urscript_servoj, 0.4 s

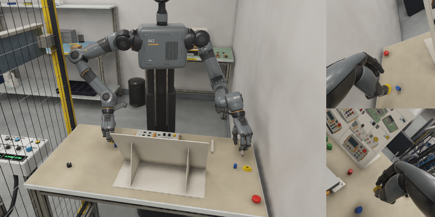R joints -11 74 -43 123 -3 -43 80, 410 -300 88, 1 0 -100, 100 -5 1, 5, tips 16 33 123, 24 58 125, 6 51 124, -14 42 56. L joints 9 25 -11 97 8 -68 33, 594 326 139, 0 0 -100, -97 -26 0, 35, tips 17 -21 123, 26 -72 125, 6 -72 125, -13 -40 66. Torso joints 815. Camera 1590 -121 863, -89 7 -45, 8 100 0
servoj([-0.1907, 1.2937, -0.7505, 2.1390, -0.0466, -0.7457, 1.4006]) # right
rq_move(241) # right
set_thumb([0.016, 0.033, 0.123]) # right
set_index([0.024, 0.058, 0.125]) # right
set_middle([0.006, 0.051, 0.124]) # right
set_ring([-0.014, 0.042, 0.056]) # right
servoj([0.1519, 0.4430, -0.1952, 1.6940, 0.1343, -1.1866, 0.5766]) # left
rq_move(162) # left
set_thumb([0.017, -0.021, 0.123]) # left
set_index([0.026, -0.072, 0.125]) # left
set_middle([0.006, -0.072, 0.125]) # left
set_ring([-0.013, -0.040, 0.066]) # left
set_torso([0.815])

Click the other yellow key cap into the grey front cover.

servoj([-0.2837, 1.2123, -0.8304, 2.2672, -0.2427, -0.8662, 1.4054]) # right
rq_move(255) # right
set_thumb([0.019, 0.050, 0.117]) # right
set_index([0.023, 0.045, 0.120]) # right
set_middle([0.006, 0.047, 0.121]) # right
set_ring([-0.013, 0.042, 0.056]) # right
rq_move(163) # left
set_index([0.026, -0.072, 0.124]) # left
